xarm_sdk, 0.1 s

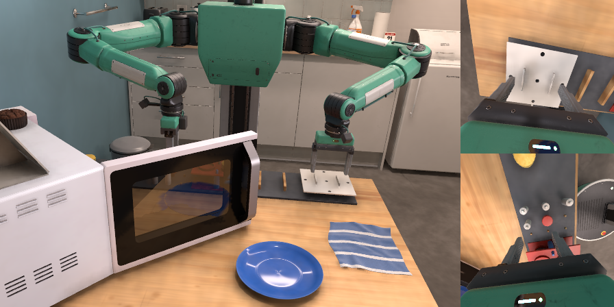R 549 -170 115, 0 0 -100, -100 -1 0, 62. L 520 327 77, 1 -1 -100, 1 -100 1, 94. Base. Camera 1708 94 634, -91 -6 -41, -9 100 4
right.set_servo_cartesian([548.7, -170.5, 115.5, 179.8, 0.1, -89.6])
right.set_gripper_position(479)
left.set_servo_cartesian([519.9, 327.1, 76.6, 179.6, -0.3, 0.6])
left.set_gripper_position(724)
base.move(0.0, 0.0, 0.0)

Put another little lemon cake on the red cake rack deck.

right.set_servo_cartesian([548.5, -224.5, 100.1, 179.8, -0.1, -89.6])
left.set_servo_cartesian([519.9, 327.0, 76.3, 179.7, -0.3, 0.6])
base.move(0.1, 0.1, 0.0)
